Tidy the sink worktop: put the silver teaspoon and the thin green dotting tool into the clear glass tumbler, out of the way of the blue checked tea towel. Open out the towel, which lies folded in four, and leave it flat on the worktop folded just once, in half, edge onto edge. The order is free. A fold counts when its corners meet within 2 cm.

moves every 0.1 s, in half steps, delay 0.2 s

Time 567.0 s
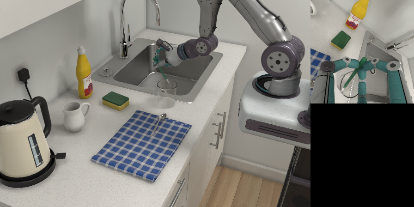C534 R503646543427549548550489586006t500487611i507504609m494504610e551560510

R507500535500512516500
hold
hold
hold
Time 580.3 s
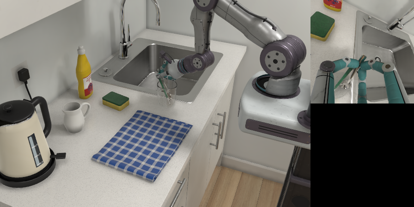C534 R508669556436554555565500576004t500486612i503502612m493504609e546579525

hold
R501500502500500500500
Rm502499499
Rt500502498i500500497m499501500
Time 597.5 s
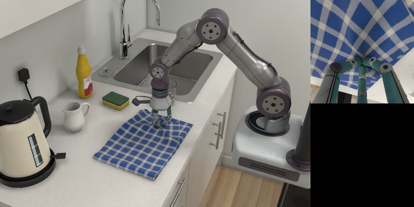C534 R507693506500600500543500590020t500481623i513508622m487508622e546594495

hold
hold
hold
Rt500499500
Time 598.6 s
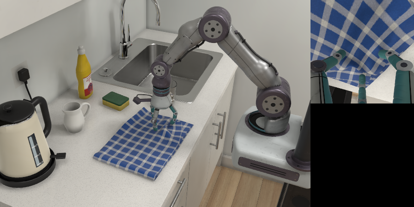C534 R508690506500600500543500590070t500458623i536521623m464521623e548592495

R505520502
R501512502
hold
hold
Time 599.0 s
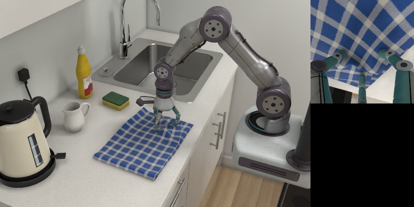C534 R510694506500600500543500590070t500458623i536521623m464521623e547593496

hold
hold
hold
Ri501501500
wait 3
Rt500488500i513507500m489506500
Rt500476500i526515498m475514498
Rt500480500i529517495m472516496
R503502501i524514493m476514494
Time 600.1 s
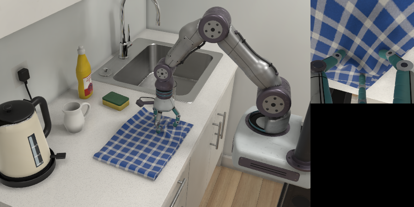C534 R510694506500600500543500590075t500456623i538522623m462522623e547593496

Rt500494499i513507495
Rt500495499i497498502m502499501
Ri491495505m509495504
Rt500498499i490494504m509495504
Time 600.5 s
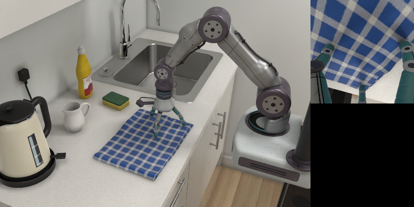C534 R510694506500600500543500590119t500435623i569540618m432539619e547593496

R501502502
Rt500504502i494497503m506496503
Rt500509503i490494504m511493504
Rt500511503i486492505m514492505
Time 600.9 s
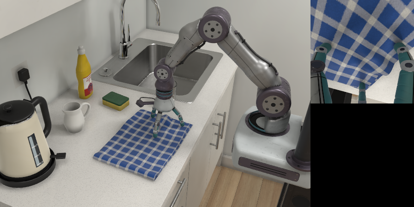C534 R510694506500600500543500590119t500432622i560535622m440535622e547593496

Ri488493504
Rt500504501i493496502m508496502
R501504502t500500499i497498501m504498501
R501502502t500498499i499499500m501499500
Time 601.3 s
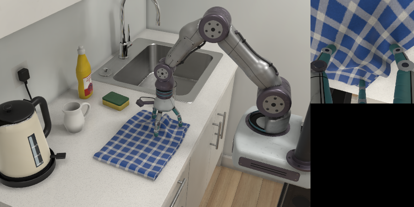C534 R510694506500600500543500590108t500441625i553531625m447531625e547593495

Ri500500499
Rm500500499
hold
R501500502t500500499
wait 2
R503502501t500495500i505503499m495503499
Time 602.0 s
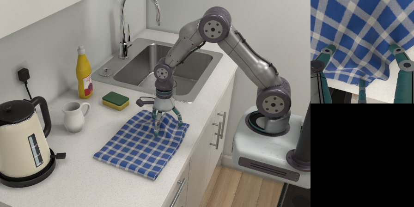C534 R510693506500600500543500590110t500439623i553531624m447531624e547593495

Ri506503499m494503499
Rt500495500i506503499m494503499
R501500502i503502499m496502499
hold
hold
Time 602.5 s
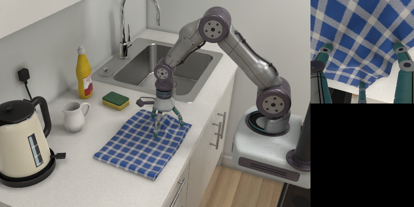C534 R510694506500600500543500590119t500434623i560534623m440534623e547593495

Rm501500500
R503494501i499499500
R503484501m502499500
R501478502i498499500
R501476502
R503482501
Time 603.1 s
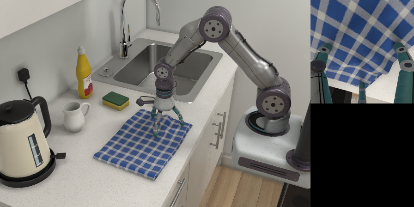C534 R510692506500600500543500590119t500433623i559534623m441534623e548592495

hold
hold
hold
hold
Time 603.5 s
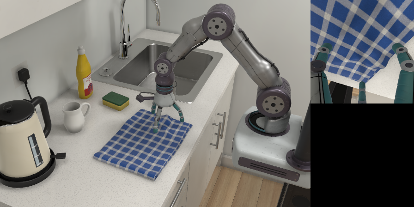C534 R510689506500600500543500590119t500433623i558533623m442534623e549590495

R501498502t500505500i494496501m506496501
R498498501t500512500i489493501m511493501
R496498502i489494500m511494500
R496498502t500509500i490494500m510494500
R498498501t500506500i491495500m509495500
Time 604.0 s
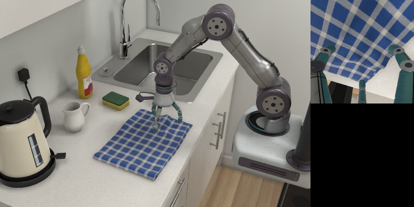C534 R510689506500600500543500590104t500441624i550529624m449529624e549590495

R498498501t500505500i490494500m510494500
R498498501t500505500i496498500m504498500
R498498501t500507500i496498500m504498500
R498498501t500508500m503498500
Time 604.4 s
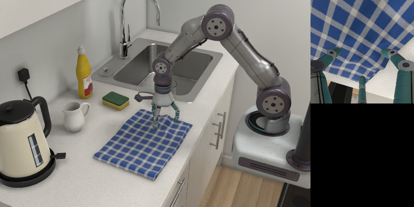C534 R509688506500600500543500590081t500449624i539522623m461523623e549591495

R496498502499498498500t500499500i495497500m505497500
Rt500500499i499499500m501499500
R498500501500500500500t500502500
R498500501t500504500
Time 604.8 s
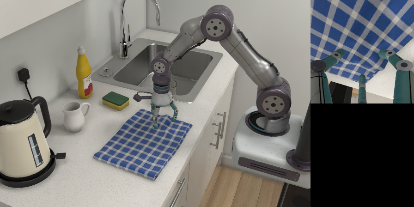C534 R508688506501600500542500591072t500454624i536521623m464521623e548591495

R496498502t500502500i496498500m504498500
Rt500506499i491495498m510494498
R499498503t500501500i501500500m499500500
hold
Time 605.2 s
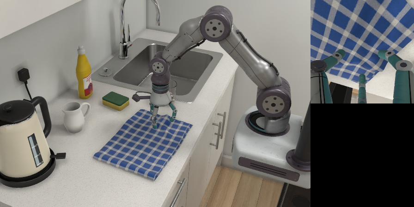C534 R507688506501600500543500590064t500458623i532519623m468519623e548592495

Rt500498500
hold
hold
R502512499
R502524499
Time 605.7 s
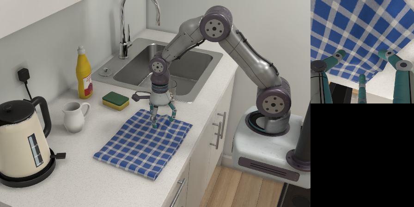C534 R507688506501600500543500590069t500458623i536521623m464521623e548592495

R503528501
R501524502501500502500
R503514501
R503504501
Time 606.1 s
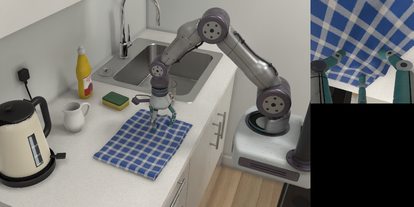C534 R507692506501600500543500590070t500458623i536521623m464521623e546594495

hold
hold
R503502501
hold
R503504501
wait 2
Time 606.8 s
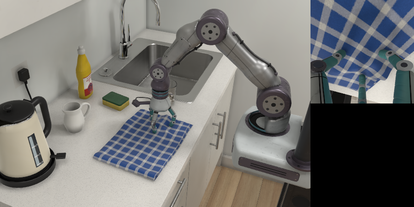C534 R507694506500600500543500590070t500458623i536521623m464521623e545594495

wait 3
Rm499501500
hold
hold
Rt500502500i498499500m502499500
Rt500506499i492495499m508495499
Rt500511499i487492498m513492498
Rt500512498i485491497m515491497
R501504502t500512498i486492497m513492497
Rt500508499i492496499m507496499
Ri497498501m502499501
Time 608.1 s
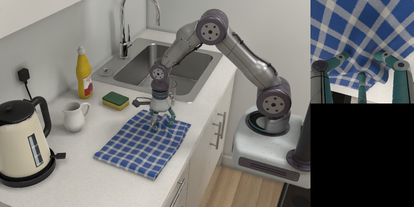C534 R507694506500600500543500590045t500469622i524514621m476514621e545595495

Rt500502501i500500502
Rm499500501
Ri501501501m499501501
hold
R503500501t500504500i497498500m503498500
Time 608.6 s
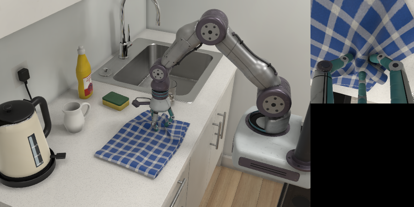C534 R507694506500600500543500590036t500473622i520512622m479512622e545595495

R503494501t500508499i493496498m508496498
R503492501t500510497i490494496m510494496
Rt500509497i490494496m510494496
Ri493496498m506496498
Rt500501501i498499501m501499501
Ri501501502m499501502
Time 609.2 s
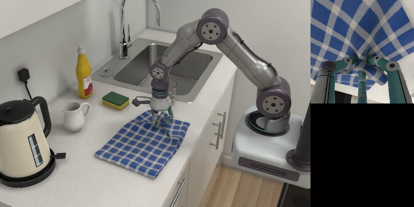C534 R507693506500600500543500590016t500483620i512507619m488507619e546594495

Rt500499502m498501502
Ri502501501
hold
Ri501501501m499501501
Ri501501501
R503502501
Rm499501501
hold
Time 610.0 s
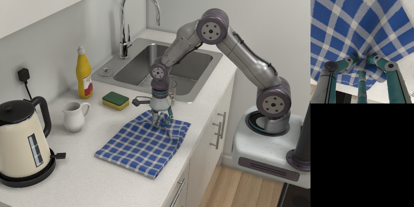C534 R507693506500600500543500590021t500482622i515508622m486508622e546594495

R501500502t500499501
R501498502
R501496502
R503492501t500501500
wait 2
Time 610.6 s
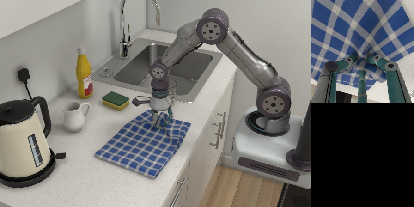C534 R507693506500600500543500590022t500481623i515509622m485509623e546594495

hold
Rt500502499i498499500m502499499
Rt500505498i494496498m507496497
Rt500508496i489494495m511494495
Rt500509496i489494494m511494494
hold
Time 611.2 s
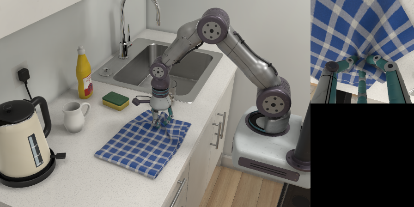C534 R507692506500600500543500590018t500484622i513508622m487508622e546594495

hold
Ri493496496m506497497
hold
hold
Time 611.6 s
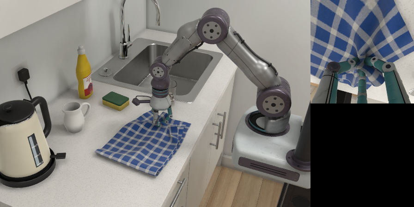C534 R507692506500600500543500590007t500488620i509505620m492504619e546594495

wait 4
R500484500
R500470500
R502464499
R502466499
R502478499
hold
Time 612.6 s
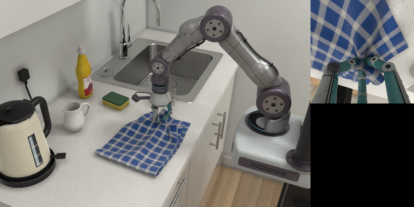C534 R507686505500600500543500590007t500489620i509505620m493504619e549591494

hold
hold
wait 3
R505510504
R504522507
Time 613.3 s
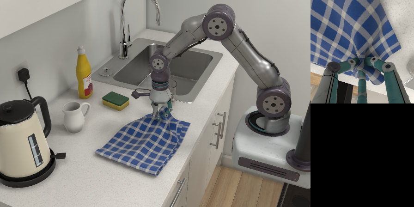C534 R507685505500600500543500590007t500489620i509505620m493504619e549590494

R505526509
R506526511
R507526510
R506524508
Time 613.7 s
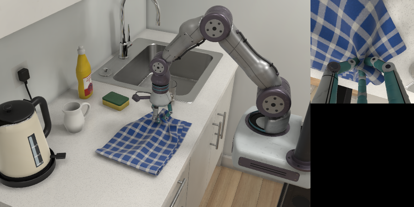C534 R507689506500600500543500590007t500489620i509505620m493504619e548592495

R505514504500500500500
Ri493496496
R501500502
hold
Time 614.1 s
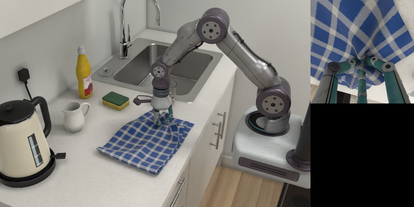C534 R508693507500600500543500590007t500489620i509505620m493504619e546594496

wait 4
R501504502t500500501i497498499m501499500
R501506502t500478507i517510507m481511508
R501506502t500454506i541524506m459524507
R501508502t500449501i548528501m451528502
Rt500454495i548528494m454526494
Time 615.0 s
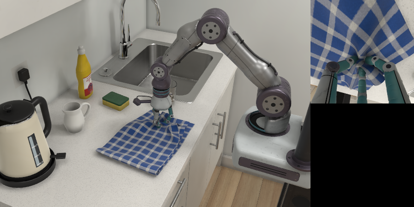C534 R508694508500600500543500590025t500479625i515509624m484509624e546594496

Rt500467489i543525488m462522488
Rt500489496i532519484m476514487
R500504504t500502501i518510488
Rt500508504i498499501m501499500
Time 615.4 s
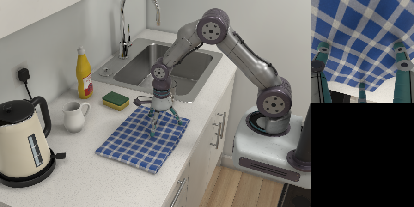C534 R508695508500600500543500590119t500423620i570541618m430540618e545595497

Rt500507503i488493507m510494506
Rt500507502i486492508m511494506
Rt500506502m508496503
Rt500506502m506497501
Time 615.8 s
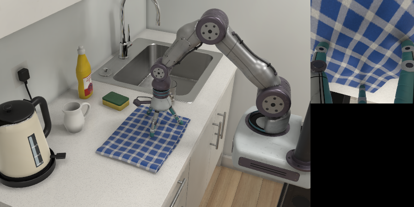C534 R508694508500600500543500590119t500429622i564537621m436537622e545595497

Ri497498502m506496500
Ri497498502m506497500
Ri496498502
hold
